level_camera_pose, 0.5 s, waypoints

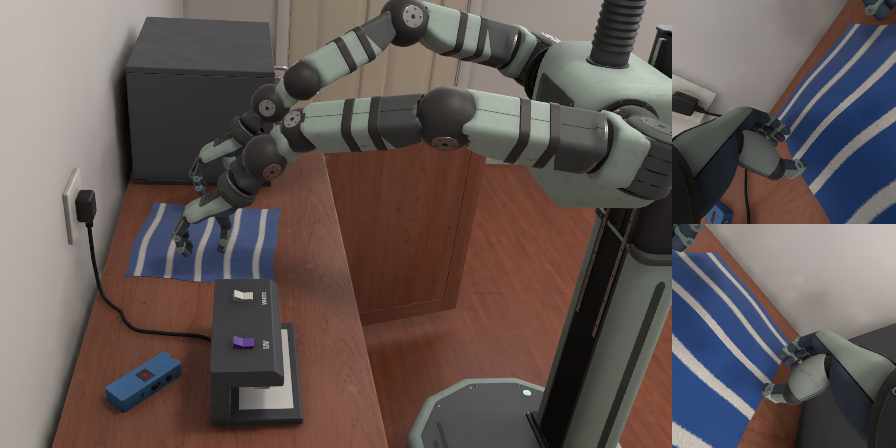R -177 656 1211, -1 100 1, -100 -1 -3, 40, tips 12 13 105, 18 66 105, 3 66 105, -10 66 102. L -169 661 1021, 0 100 0, 100 0 2, 40, tips 13 -13 105, 18 -66 105, 3 -65 105, -10 -67 102. Camera 1512, 4 51 86, 100 -8 0
R456664553499600501400499497040t500500500i500500500m500500500r500500500 L458665505500600500600500502040t500500500i500500500m500500500r500500500

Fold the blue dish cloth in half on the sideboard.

R455675553500600501400500500040t501499500m500499500 L455676505500600500600500499040
